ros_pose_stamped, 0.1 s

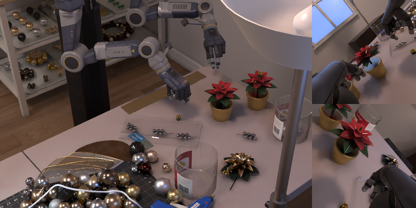R 457 -54 99, 1 0 -100, 99 16 1, 28, tips 15 16 124, 15 73 125, 6 43 73, -10 40 65, -21 39 59. L 436 203 124, 28 -25 -93, -69 61 -38, 88, tips 15 5 124, 24 -98 126, 6 -98 126, -10 -40 66, -22 -39 59. Base. Camera 1375 -1289 1234, -51 61 -60, 78 62 -3
right_pose: {position: {x: 0.4566, y: -0.0541, z: 0.0991}, orientation: {x: 0.649, y: 0.761, z: 0.003, w: 0.004}}
right_gripper: {position: 0.0276}
right_thumb: {thumb_x: 0.0153, thumb_y: 0.0155, thumb_z: 0.1244}
right_index: {index_x: 0.0153, index_y: 0.0727, index_z: 0.1250}
right_middle: {middle_x: 0.0060, middle_y: 0.0435, middle_z: 0.0734}
right_ring: {ring_x: -0.0096, ring_y: 0.0402, ring_z: 0.0652}
right_little: {little_x: -0.0210, little_y: 0.0388, little_z: 0.0588}
left_pose: {position: {x: 0.4363, y: 0.2031, z: 0.1239}, orientation: {x: -0.402, y: 0.895, z: -0.175, w: 0.078}}
left_gripper: {position: 0.0885}
left_thumb: {thumb_x: 0.0145, thumb_y: 0.0053, thumb_z: 0.1243}
left_index: {index_x: 0.0240, index_y: -0.0980, index_z: 0.1259}
left_middle: {middle_x: 0.0062, middle_y: -0.0982, middle_z: 0.1256}
left_ring: {ring_x: -0.0099, ring_y: -0.0399, ring_z: 0.0657}
left_little: {little_x: -0.0217, little_y: -0.0389, little_z: 0.0592}
base: {forward: 0.0000, left: 0.0000, turn_left: 0.000}

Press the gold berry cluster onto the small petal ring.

right_pose: {position: {x: 0.4545, y: -0.0550, z: 0.0669}, orientation: {x: 0.648, y: 0.762, z: 0.003, w: 0.004}}
right_gripper: {position: 0.0238}
right_thumb: {thumb_x: 0.0153, thumb_y: 0.0194, thumb_z: 0.1245}
right_index: {index_x: 0.0153, index_y: 0.0719, index_z: 0.1252}
right_middle: {middle_x: 0.0060, middle_y: 0.0435, middle_z: 0.0746}
right_ring: {ring_x: -0.0096, ring_y: 0.0403, ring_z: 0.0666}
right_little: {little_x: -0.0210, little_y: 0.0388, little_z: 0.0601}
left_pose: {position: {x: 0.4363, y: 0.2033, z: 0.1239}, orientation: {x: -0.402, y: 0.895, z: -0.175, w: 0.078}}
left_thumb: {thumb_x: 0.0146, thumb_y: 0.0058, thumb_z: 0.1243}
left_index: {index_x: 0.0240, index_y: -0.0981, index_z: 0.1259}
left_middle: {middle_x: 0.0061, middle_y: -0.0989, middle_z: 0.1255}
left_ring: {ring_x: -0.0099, ring_y: -0.0399, ring_z: 0.0658}
left_little: {little_x: -0.0216, little_y: -0.0388, little_z: 0.0592}
